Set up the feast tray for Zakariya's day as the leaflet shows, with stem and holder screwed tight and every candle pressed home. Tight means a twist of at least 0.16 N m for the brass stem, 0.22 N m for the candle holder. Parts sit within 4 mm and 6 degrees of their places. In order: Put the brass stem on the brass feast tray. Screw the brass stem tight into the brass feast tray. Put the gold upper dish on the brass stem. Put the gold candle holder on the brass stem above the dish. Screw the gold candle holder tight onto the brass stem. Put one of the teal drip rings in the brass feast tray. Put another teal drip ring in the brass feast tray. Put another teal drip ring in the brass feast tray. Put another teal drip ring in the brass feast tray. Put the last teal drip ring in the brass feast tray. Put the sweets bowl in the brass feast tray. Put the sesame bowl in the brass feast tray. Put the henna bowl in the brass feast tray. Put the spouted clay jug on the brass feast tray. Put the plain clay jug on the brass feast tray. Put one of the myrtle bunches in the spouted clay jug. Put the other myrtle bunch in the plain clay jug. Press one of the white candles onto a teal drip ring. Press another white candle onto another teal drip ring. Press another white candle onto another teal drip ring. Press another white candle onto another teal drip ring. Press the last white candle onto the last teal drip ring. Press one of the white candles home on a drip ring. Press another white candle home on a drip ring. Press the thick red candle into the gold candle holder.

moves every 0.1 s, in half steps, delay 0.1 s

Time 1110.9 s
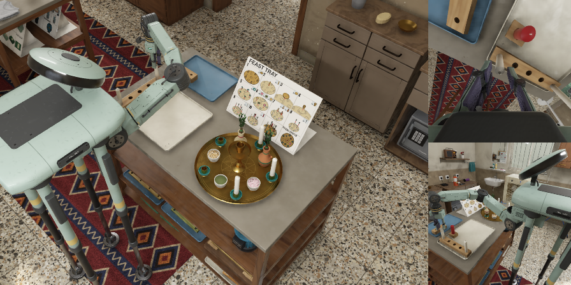C551 R437858667500600500475500403031e472807585

R500532500
R500520500
R500510500
hold
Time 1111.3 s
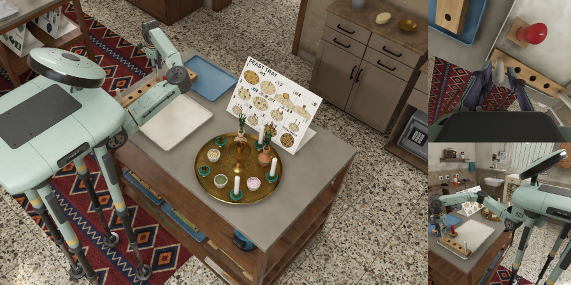C551 R437866667500600500475500403031e474811585

hold
hold
R500500500500500500479
hold
hold
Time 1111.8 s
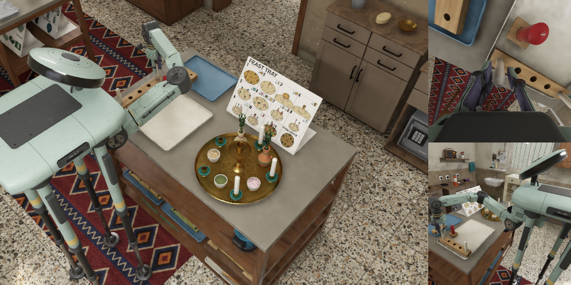C551 R437866667500600500475500403030e474811585

hold
hold
hold
R500490500
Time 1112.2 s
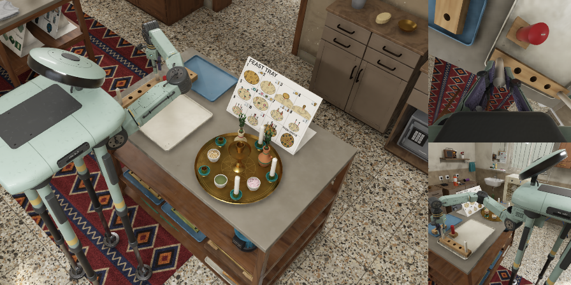C551 R437866667500600500475500403018e474811585

R500470500
R500442500
R498414500
R498400494
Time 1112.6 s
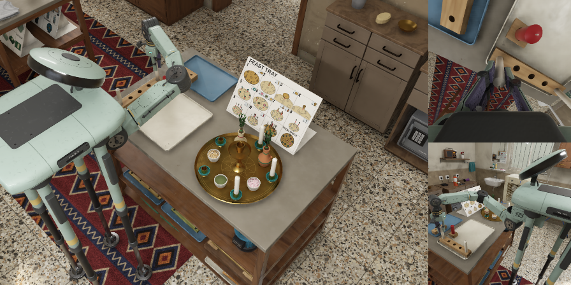C551 R437860667500600500475500403018e473808585

R495396482
R497408460
R501430436
R507450414
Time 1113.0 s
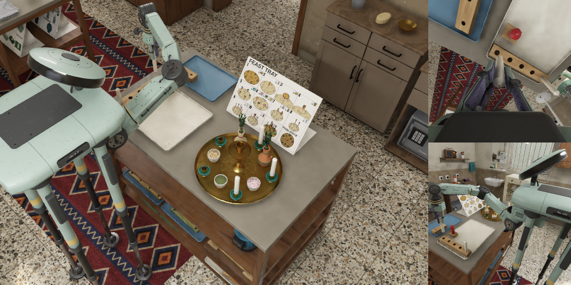C551 R436839663500600500475500403018e470798582

R516470401
R523484393498500502500
R529494394
R532500396
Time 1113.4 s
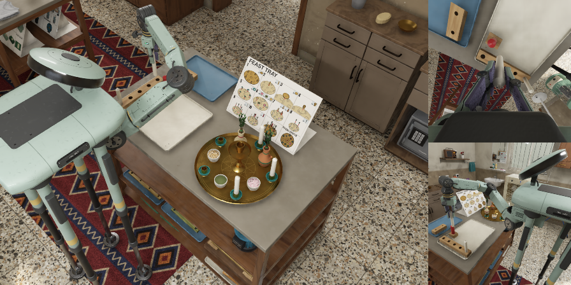C551 R439831643501600501476501403018e478794564

R534504396
R539506395
R540506399
R542506399
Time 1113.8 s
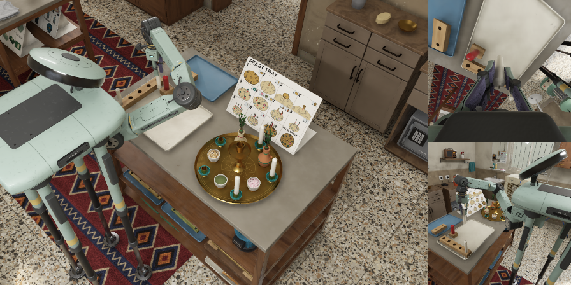C551 R446831620500600501476501403018e485796543

R544508399
R546508399e497516383
R548510400e482504374
R548508402e470500373
